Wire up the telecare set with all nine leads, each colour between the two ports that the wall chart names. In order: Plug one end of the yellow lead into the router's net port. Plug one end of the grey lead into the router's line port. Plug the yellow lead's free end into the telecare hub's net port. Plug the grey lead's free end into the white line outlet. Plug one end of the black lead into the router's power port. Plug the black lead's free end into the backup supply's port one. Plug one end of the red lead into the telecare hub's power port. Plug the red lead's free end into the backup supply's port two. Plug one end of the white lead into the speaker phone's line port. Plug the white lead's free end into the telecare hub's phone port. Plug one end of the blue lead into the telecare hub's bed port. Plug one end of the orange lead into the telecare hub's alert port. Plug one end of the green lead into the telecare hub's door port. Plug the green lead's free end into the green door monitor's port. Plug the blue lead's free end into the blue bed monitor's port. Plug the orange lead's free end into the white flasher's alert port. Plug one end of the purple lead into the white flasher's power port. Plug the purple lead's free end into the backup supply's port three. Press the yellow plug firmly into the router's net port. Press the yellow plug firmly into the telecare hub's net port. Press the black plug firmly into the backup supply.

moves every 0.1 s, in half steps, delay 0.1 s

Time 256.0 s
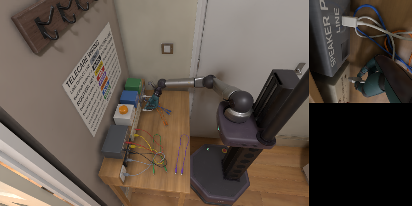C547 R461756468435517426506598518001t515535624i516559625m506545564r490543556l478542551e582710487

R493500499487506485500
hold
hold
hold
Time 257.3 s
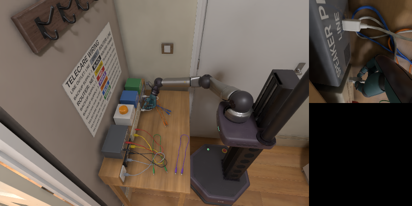C547 R458756469434518427517598509001t514535624i516559625m506545564r490543556l478542551e576708486

Rt502510497i501489496m500500499
Rt503512497i502488496
Rt503513496i503486495
R497498497t504522491i504478490m500500501
R493498499t505532485i506469484
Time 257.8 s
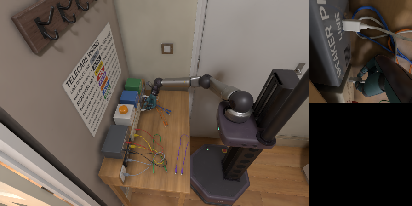C547 R458756469434518427516598509001t514536624i516559625m506545563r490543556l478542551e575708486

R489496497t505532485i505468483m501500500
R487494499m500500499
R486494497t507531485i506467483
R484494496
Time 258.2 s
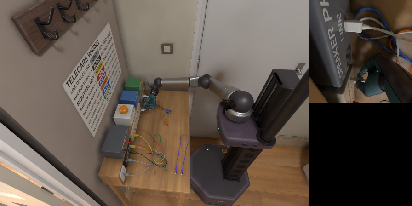C547 R457756469434518427517598509000t512538623i516559625m507545563r490543556l478542551e574708486

R482494496
R482494496
R481494493
hold
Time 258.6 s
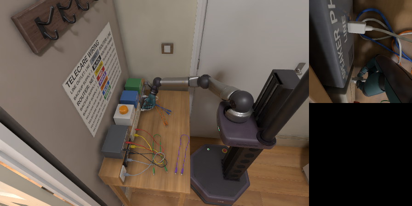C547 R456756470435518426517598509000t511540623i516560626m506545563r490543556l478542551e573707485

R484496493
hold
hold
R494496492
R500496492
